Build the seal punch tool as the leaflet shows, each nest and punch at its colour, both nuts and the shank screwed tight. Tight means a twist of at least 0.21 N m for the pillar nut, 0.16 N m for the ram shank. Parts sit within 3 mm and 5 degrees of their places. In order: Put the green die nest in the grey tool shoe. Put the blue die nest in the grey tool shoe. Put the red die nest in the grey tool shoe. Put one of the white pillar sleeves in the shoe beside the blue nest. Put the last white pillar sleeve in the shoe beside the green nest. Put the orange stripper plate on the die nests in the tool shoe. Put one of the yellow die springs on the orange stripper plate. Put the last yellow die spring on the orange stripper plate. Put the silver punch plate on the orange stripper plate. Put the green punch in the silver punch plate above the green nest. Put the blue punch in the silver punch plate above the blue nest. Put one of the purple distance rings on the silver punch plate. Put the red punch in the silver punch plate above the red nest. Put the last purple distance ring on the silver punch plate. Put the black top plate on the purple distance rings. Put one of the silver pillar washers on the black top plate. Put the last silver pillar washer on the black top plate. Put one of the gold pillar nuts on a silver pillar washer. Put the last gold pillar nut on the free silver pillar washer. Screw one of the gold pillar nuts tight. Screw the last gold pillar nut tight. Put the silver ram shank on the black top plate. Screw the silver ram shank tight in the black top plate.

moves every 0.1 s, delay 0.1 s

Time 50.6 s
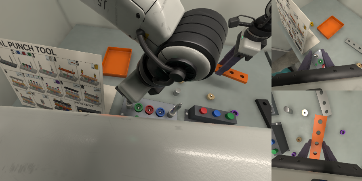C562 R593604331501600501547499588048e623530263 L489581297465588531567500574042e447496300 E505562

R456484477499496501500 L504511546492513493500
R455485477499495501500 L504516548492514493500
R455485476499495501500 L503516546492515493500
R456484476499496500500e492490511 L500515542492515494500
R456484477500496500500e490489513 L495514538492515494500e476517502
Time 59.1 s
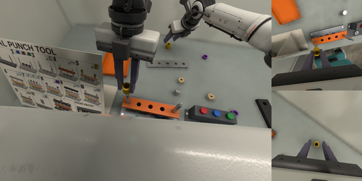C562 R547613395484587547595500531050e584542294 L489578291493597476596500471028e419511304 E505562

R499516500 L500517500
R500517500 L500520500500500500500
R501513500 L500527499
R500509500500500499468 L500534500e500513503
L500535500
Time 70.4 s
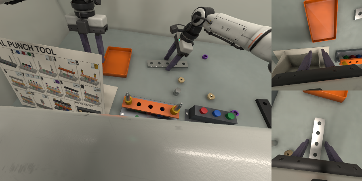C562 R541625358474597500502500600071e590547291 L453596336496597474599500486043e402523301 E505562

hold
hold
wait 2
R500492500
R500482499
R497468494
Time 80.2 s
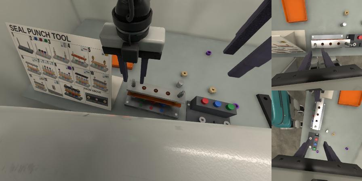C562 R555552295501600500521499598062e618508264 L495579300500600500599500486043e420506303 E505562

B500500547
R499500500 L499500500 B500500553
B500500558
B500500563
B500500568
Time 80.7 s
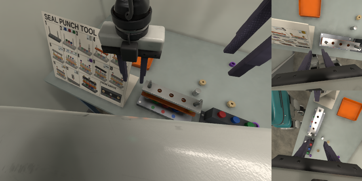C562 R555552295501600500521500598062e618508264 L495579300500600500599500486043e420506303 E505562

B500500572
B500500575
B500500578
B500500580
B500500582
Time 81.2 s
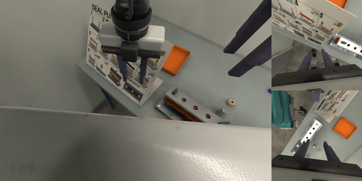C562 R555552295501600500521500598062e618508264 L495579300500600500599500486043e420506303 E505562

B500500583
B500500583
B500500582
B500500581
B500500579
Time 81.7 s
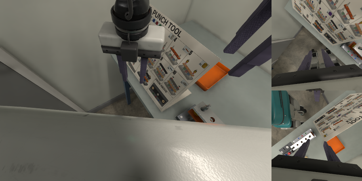C562 R555552295501600500521500598062e618508264 L495579300500600500599500486043e420506303 E505562

B500500576
B500500573
B500500570
B500500566
B500500561
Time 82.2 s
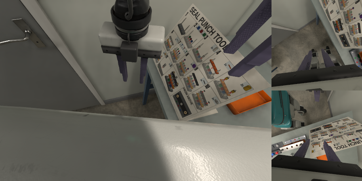C562 R555552295501600500521500598062e618508264 L495579300500600500599500486043e420506303 E505562

B500500555
B500500550
B500500544
B500500537
B500500530
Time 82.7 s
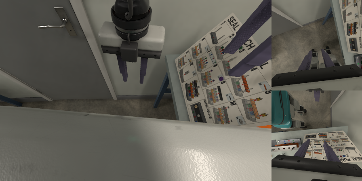C562 R555552295501600500521500598062e618508264 L495579300500600500599500486043e420506303 E505562

B500500523
B500500516
R501503499 L501503500 B500500509
B498500503
B490500500
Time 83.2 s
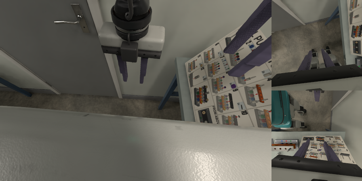C562 R555552295501600500521500598062e618508263 L495579300500600500599500486043e420506303 E505562

B477500500
B464500500
B454500500
B446500501
B441500501
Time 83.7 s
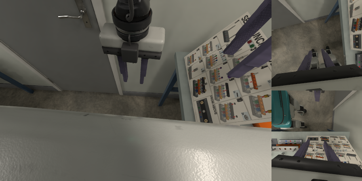C562 R555553295501600500521500598062e618508263 L495579300500600500599500486043e420506303 E505562

B438500501
B438500500
B440500500
B446500500
B453500501
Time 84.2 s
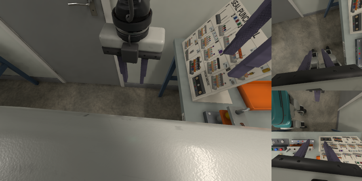C562 R555553295501600500521499598062e618508264 L495579300500600500599500486043e420506304 E505562

B463500501
B474500500
B487500500
B496500498
B501500493
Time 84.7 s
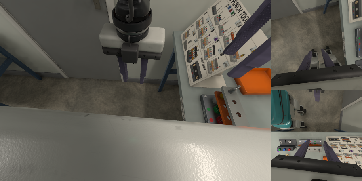C562 R555553295501600501521499598062e618508264 L495579300500600501599500486043e420506304 E505562

B501500485
B500500477
R501497499 L501497499 B499500469
B499500462
B500500455
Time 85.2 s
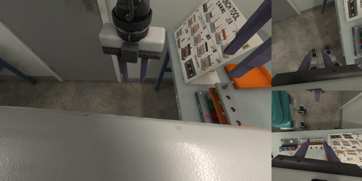C562 R555552295501600500521500598062e618508263 L495579300500600500599500486043e420506303 E505562

B500500449
B500500443
B500500437
R501500499 B500500432
L501500500 B500500428
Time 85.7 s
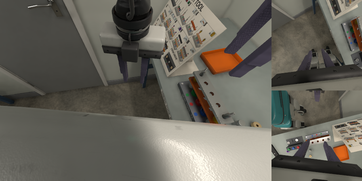C562 R555552295501600500521499598062e618508263 L495579300500600500599500486043e420506303 E505562

B500500425
B500500422
B500500420
B500500419
B500500418
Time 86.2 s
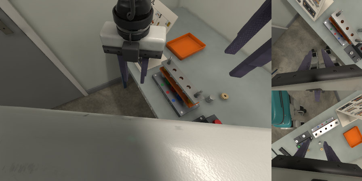C562 R555552295501600500521499598062e619508263 L495579300500600500599500486043e421506303 E505562

B500500419
B500500420
B500500421
B500500424
B500500427
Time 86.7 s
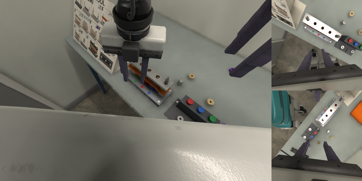C562 R555552295501600500521499598062e619508263 L495579300500600500599500486043e421506303 E505562

B500500431
B500500436
B500500442
B500500447
B500500453
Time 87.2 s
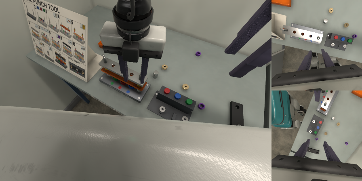C562 R555552295501600500521499598062e618508263 L495579300500600500599500486043e420506303 E505562

R499500500 B500500460
L499500500 B500500468
B500500475
B500500483
R499503501 L499503500 B500500491
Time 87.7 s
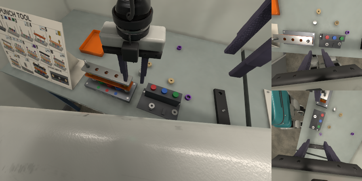C562 R555552295501600500521499598062e618508263 L495579300500600500599500486043e420506303 E505562

hold
hold
hold
hold
R504502505
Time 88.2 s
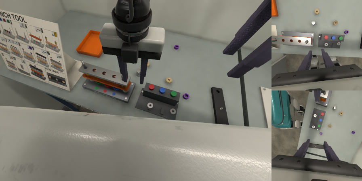C562 R555553295501600500521500598062e618508263 L495579300500600500599500486043e420506303 E505562

R509507511 L501499500
R515516520 L504492500
R521523527 L510488500500499500500
R525526531 L524498501500494500500
R526527532 L537512502500489500504
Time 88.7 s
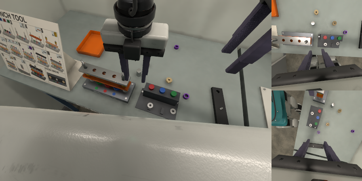C562 R561559303501600500521500598062e620513263 L497577300500600500599500487043e422505303 E505562

R526528533 L545522502500487500500
R525528533 L547526502500487500500
R524527532 L547528501500488500497
R523525530e499507504 L546529501501488499500e547513497
R518519523 L544529502501487499500
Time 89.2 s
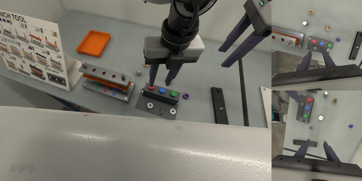C562 R575574321501600499521500598062e621521265 L520588301499600499600501509047e447510306 E505562

R511511515 L539527502501488499500
R505505507 L527523501501493499500
L515518501
L506511501
L502504500500500499500
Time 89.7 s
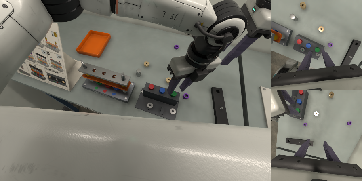C562 R580580328501600500521500598062e620522266 L538601301499600500597501525044e465518303 E505562

L500501500
hold
hold
hold
hold
L500504500
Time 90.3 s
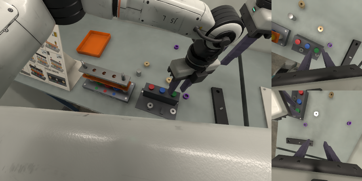C562 R580580328501600500521499598062e620522266 L538602301500600500597500525044e465519303 E505562

L500509500
L500514500
L499515501
L499512500
L500508500
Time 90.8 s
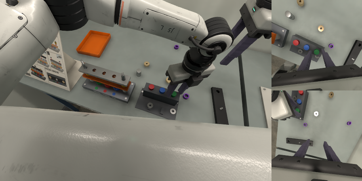C562 R580580328501600500521499598062e620522266 L538608302500600500597500525044e465521303 E505562

hold
L500501500
L500500500500500499470
hold
L500500500500500500500
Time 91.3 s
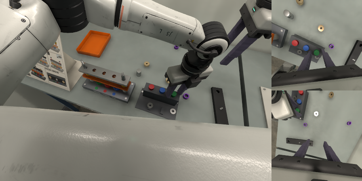C562 R580580328501600500521499598062e620522266 L538610302501600500597499525044e465522303 E505562

hold
hold
hold
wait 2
L500492500
L500482500
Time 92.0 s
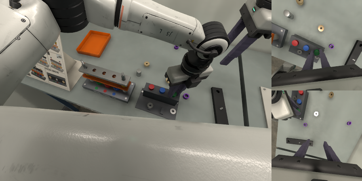C562 R580580328501600500521499598062e620522266 L538610302500600500597500525024e465522303 E505562

L500473500
L499468500
L498464501
L494464502
L479469506500499500500
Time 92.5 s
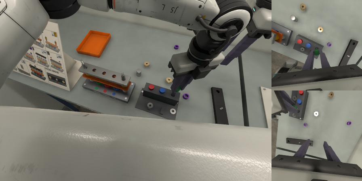C562 R580580328501600500521499598062e620522266 L537595302501600500597499525024e463515303 E505562

L463473510500498500500
L455475512e456482505
R499499500 L454477512499498501500
R497493499 L454478512499497501500
R491489496 L454478512
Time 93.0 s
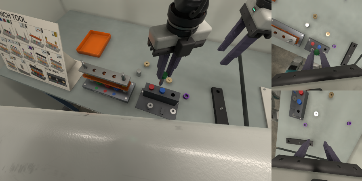C562 R580580328501600500521499598062e620522266 L519580307501600500596499528024e443506305 E505562

R474496490 L453478512500498501500
R460508484500500500482 L453480513500498501500
R454516482 L452485514500498501500e457495490
R454520482499500501500 L451491514500498501500e457499488
R454522481 L450498513499498501500e457505488
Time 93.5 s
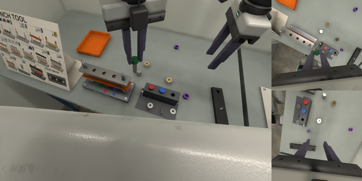C562 R564581322501600501521499598062e617522270 L493569314501600500595499531024e418502301 E505562

R453522481 L450505513499498501500e458509487
R453521481 L450509513500498501500e460511485
R454521481 L451512514500497500500e462513483
R455522482500500501500 L452513513500497500500
R459523484e475506520 L456514512500498501500
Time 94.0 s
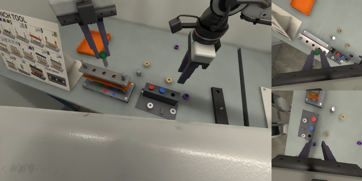C562 R539593311501600500521500598044e607525281 L465572321501600500593499536024e395508293 E505562

R471521488 L470513508
R485516494 L485511504
R495509498 L494506502
R499504499 L498502501
L499500501
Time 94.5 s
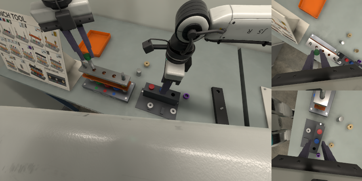C562 R526602306501600500521500598044e598528288 L451578324500600500593500537024e386513287 E505562

L500500500
hold
hold
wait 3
R500499500
hold
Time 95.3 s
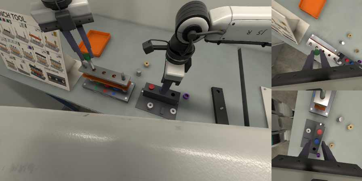C562 R525602306500600500521500598044e598528288 L451578324500600500593500537024e386513287 E505562

hold
hold
R501505500 L500502501
R501509499 L500504501
R501513499 L500505501
R502514500 L499506500
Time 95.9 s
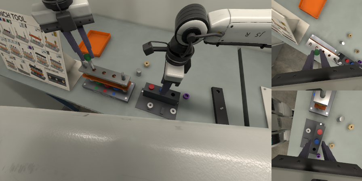C562 R526604306500600500521500598044e598529288 L451579325500600500593500537024e386513288 E505562

R502512500 L499507500
R500508500 L500506500
L500504500
hold
hold
